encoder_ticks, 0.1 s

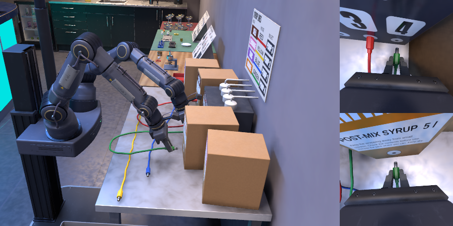R joints -10 33 -24 101 10 22 -22, 559 -257 58, 42 11 -90, 6 -99 -9, 17. L joints -32 70 -3 51 -30 48 46, 660 -114 62, 42 -9 -90, 0 -100 10, 17. Torso joints 530. Base. Camera 580 -1331 779, -2 89 -46, 100 4 4
1930,2421,1774,3196,2163,2297,1793,17,1684,2840,2012,2630,1710,2591,2575,17,530,0,0,2048

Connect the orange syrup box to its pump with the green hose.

1927,2422,1773,3197,2163,2297,1797,0,1685,2838,2012,2633,1710,2591,2574,1,530,0,0,2048
